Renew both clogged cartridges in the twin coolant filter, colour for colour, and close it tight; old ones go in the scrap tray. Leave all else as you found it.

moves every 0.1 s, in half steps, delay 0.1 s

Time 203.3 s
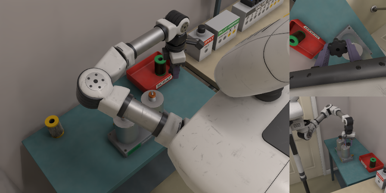C551 R520710452500600500514500401040e460651385

R583524553503538500500
R576542550501538498500
R567560545500540500500
R553578534500540500500
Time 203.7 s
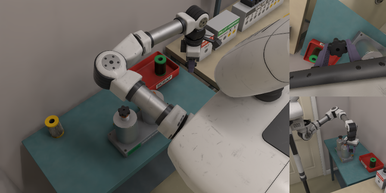C551 R535714462500600500490500401040e469654404

R536590522501540498500
R519600511501540498500
R507606504501540498500
R502606501500540500500e495566512
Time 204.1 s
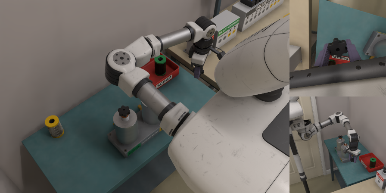C551 R545732468500600500459500409040e474664414

R500602500500540500500e501560511
R500588500502540501500e499550507
R500570500503536500500e502534504
R500546500501528498500e500522503
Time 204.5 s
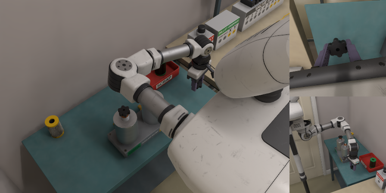C551 R545753468500600500435500424040e474676416

R498532499500518500500e502518501
R500512500
hold
hold
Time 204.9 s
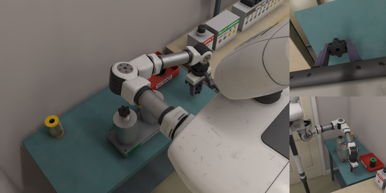C551 R545761468500600500425500434040e474680417

hold
hold
R500508500
R500518500
